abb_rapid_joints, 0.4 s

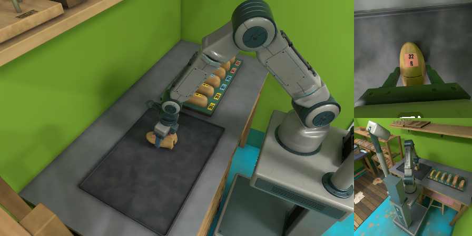R joints -30 38 -11 113 5 17 19, 544 172 38, 22 0 -97, -3 -100 0, 69. Torso joints 516. Base. Camera 202 727 802, 31 -63 -71, -90 -44 0
MoveAbsJ [-30.3,38.4,-10.8,112.9,5.4,17.4,19.2], vmax, fine, tool0;
g_MoveTo 69.0;
Set_torso [516.2];
Set_base [0.0,0.0,0.0];

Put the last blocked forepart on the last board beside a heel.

MoveAbsJ [-19.6,29.6,-9.1,115.6,4.1,22.6,10.2], vmax, fine, tool0;
g_MoveTo 64.2;
Set_base [0.2,0.0,0.0];
